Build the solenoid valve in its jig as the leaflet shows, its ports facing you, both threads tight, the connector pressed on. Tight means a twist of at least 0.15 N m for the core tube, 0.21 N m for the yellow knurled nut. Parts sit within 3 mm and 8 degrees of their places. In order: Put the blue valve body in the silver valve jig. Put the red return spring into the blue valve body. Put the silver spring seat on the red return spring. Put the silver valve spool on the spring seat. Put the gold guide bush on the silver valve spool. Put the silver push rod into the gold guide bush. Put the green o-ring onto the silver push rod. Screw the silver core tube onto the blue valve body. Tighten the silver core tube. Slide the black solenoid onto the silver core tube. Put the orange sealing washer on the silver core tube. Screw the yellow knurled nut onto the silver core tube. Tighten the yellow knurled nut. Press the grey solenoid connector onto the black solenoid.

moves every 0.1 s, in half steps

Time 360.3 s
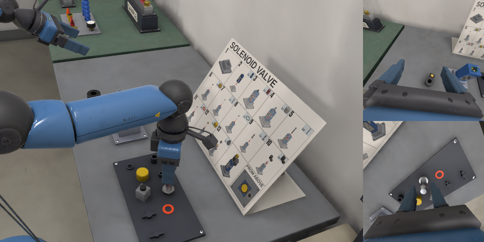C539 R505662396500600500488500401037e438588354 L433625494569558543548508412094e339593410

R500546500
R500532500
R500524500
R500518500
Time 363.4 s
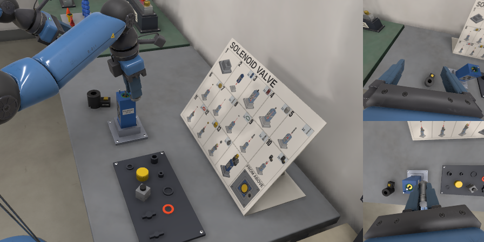C539 R478634446510598515556507418018e428587368 L434625494569558543548508412094e339593410

R462478553477478515500
R466484546478480513500
R475494530484486509500
R487500517491492506500
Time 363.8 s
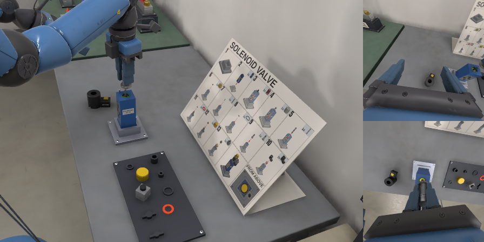C539 R471631454501600501566500425018e432577383 L433625495569558543548508412094e339593410

R495502507496496503500
hold
hold
hold
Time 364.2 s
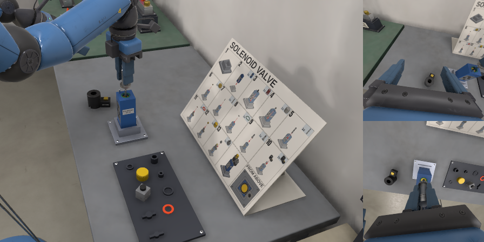C539 R471632455500600500567500426018e433576385 L434625494569558543548508412094e339593410

hold
hold
hold
R500502498
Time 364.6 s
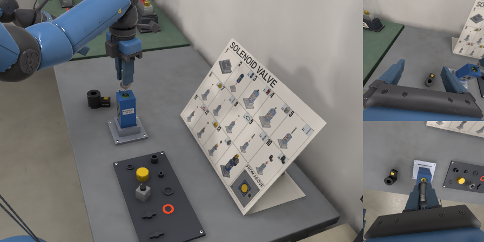C539 R471632455500600500567500426018e433576385 L433625494569558543548508412094e339593410

R500504498
R500508500
R500508500
R498508500
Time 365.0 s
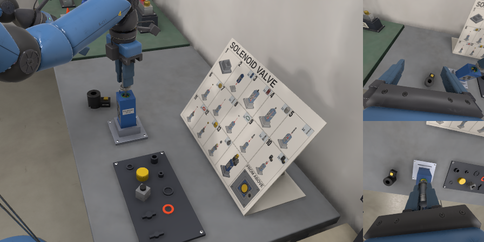C539 R471634455500600500567500426018e433576385 L434625494569558543548508412094e339593410

R498510500
R500510500
R500510498
R500510498
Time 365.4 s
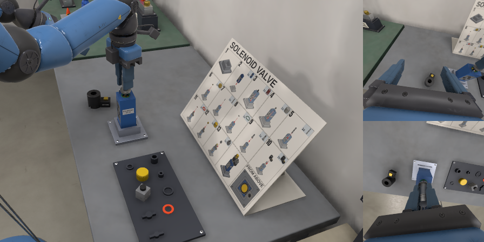C539 R471636455500600500567500426018e433576385 L434625494569558543548508412094e339593410

R500510500
R500508500
R500506500
hold
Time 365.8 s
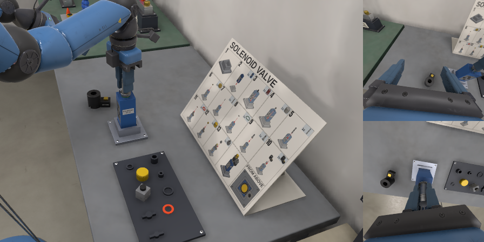C539 R471639455500600500567500426018e433576385 L434625494569558543548508412094e339593410

hold
R500498500500546500500
R500498500500592500500
R500498500500606500500
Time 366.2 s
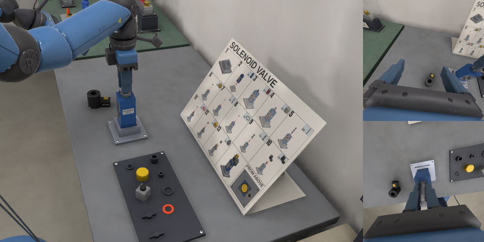C539 R471639455500600500529500404018e433576385 L433625494569558543548508412094e339593410

R500498500500606500500
R500498500500606500500
R500498500500606500500
R500498500500606500500
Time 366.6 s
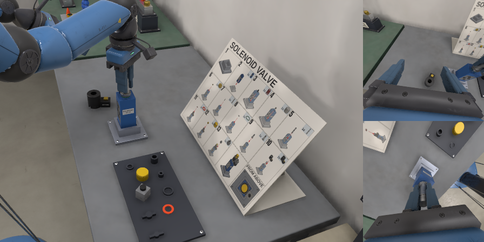C539 R471639455500600500451500413018e433576385 L433625494569558543548508412094e339593410

R500498500500608500500
R500498500500608500500
R500498500500608500500
R500498500500608500500
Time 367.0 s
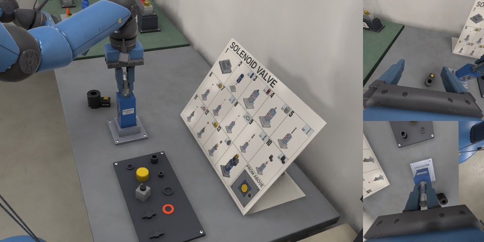C539 R471639455500600500403500477018e433576385 L434625494569558543548508412094e339593410

R500498500500606500500
R500498500500606500500
R500498500500608500500
R500498500500608500500
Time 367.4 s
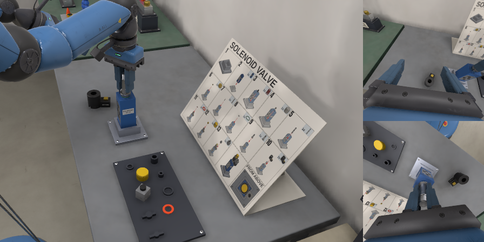C539 R471639455500600500417500555018e433576385 L434625494569558543548508412094e339593410

R500498500500606500500
R500498500500606500500
R500498500500608500500
R500498500500608500500
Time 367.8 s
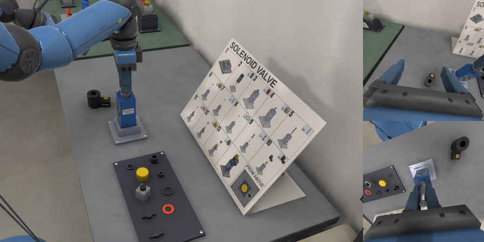C539 R471639455500600500483500599018e433576385 L434625494569558543548508412094e339593410

R498498500500608500500
R498498500500608500500
R498498500500606500500
R500498500500606500500
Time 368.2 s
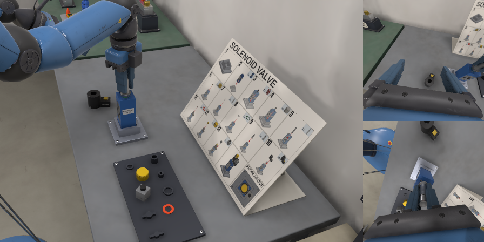C539 R471639455500600500560500580018e433576385 L434625494569558543548508412094e339593410

R500498500500608500500
R500498500500608500500
R500498500500608500500
R500498500500606500500
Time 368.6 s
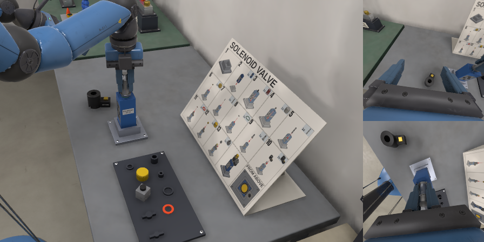C539 R471639455500600500599500510018e433576385 L433625494569558543548508412094e339593410

R500500500500600500510
R500500500500562500509
R500500500500522500500
hold
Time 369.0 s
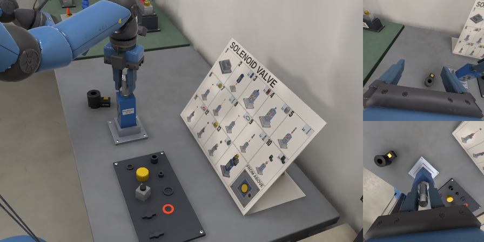C539 R471639455500600500596500472028e433576385 L433625494569558543548508412094e339593410

R500500500500492500500
R500500500500452500500
R498500498500412500500
R498500498500394500500
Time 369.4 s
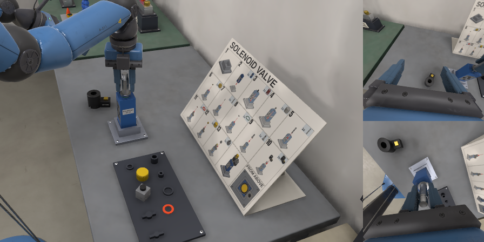C539 R471639455500600500599500517027e433576385 L434625494569558543548508412094e339593410

R500500500500392500500
R500498500500392500500
R500498500500390500500
R500500500500390500500
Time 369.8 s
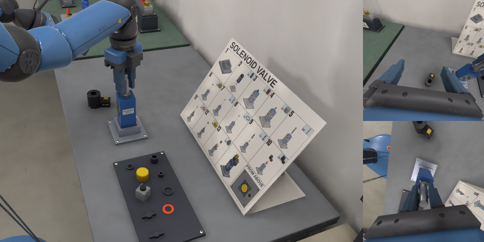C539 R471639455500600500553500585027e433576385 L433625494569558543548508412094e339593410

R500500500500390500500
R500500500500392500500
R500500500500392500500
R500498500500390500500
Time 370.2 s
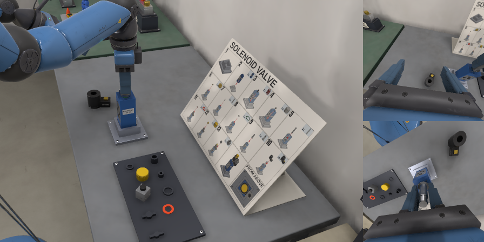C539 R471639455500600500474500596027e433576385 L433625494569558543548508412094e339593410

R500498498500390500500
R500500498500392500500
R500500500500392500500
R500500500500390500500
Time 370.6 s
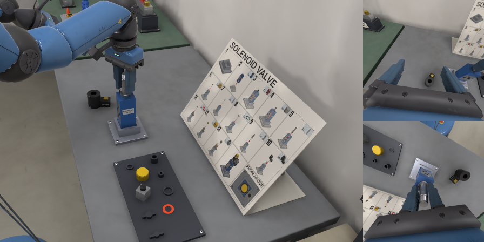C539 R471639455500600500411500546027e433576385 L433625494569558543548508412094e339593410

R500500500500390500500
R500500500500390500500
R500498500500392500500
R500498500500392500500
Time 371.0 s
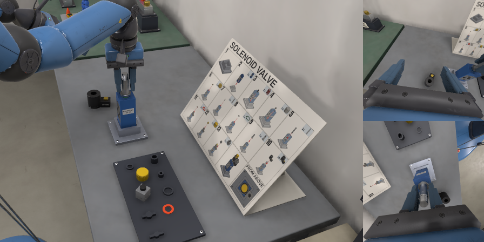C539 R471639455500600500406500465027e433576385 L433625494569558543548508412094e339593410

R500500500500390500500
R500500500500390500500
R500500500500392500500
R500500498500392500500
